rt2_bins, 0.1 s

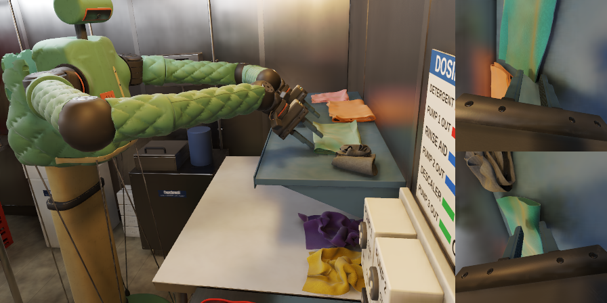R 925 -142 1283, 73 14 -67, -65 -13 -75, 30. L 898 95 1279, 75 2 -66, -66 -1 -75, 30. Base. Camera 1016 -1212 1646, -30 89 -34, 95 30 -8

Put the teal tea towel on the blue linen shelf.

0 124 128 129 129 128 128 185 124 127 128 128 128 128 186 128 128 128
